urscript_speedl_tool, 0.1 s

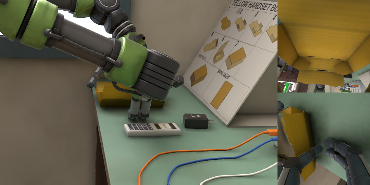R 5 270 918, -9 74 66, 10 67 -73, 4, tips 0 -11 145, 12 10 147, -12 10 147. L -12 262 1049, 3 87 -50, 99 3 12, 126, tips 0 101 129, 12 -99 131, -12 -94 133. Base. Camera 293, 1 25 97, 100 -4 0

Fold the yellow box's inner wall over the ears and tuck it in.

speedl(in_tool([0.000, -0.028, 0.031, 0.00, 0.00, 0.00]), a=5) # right
rq_move(247) # right
set_thumb([0.000, 0.000, 0.000]) # right
set_index([0.000, 0.000, 0.000]) # right
set_middle([0.000, 0.000, 0.000]) # right
speedl(in_tool([0.007, -0.006, 0.002, -0.06, -0.03, 0.03]), a=5) # left
rq_move(0) # left
set_thumb([0.000, -0.004, 0.011]) # left
set_index([0.000, 0.000, 0.000]) # left
set_middle([0.000, 0.011, 0.007]) # left
set_base([0.000, 0.000, 0.00])
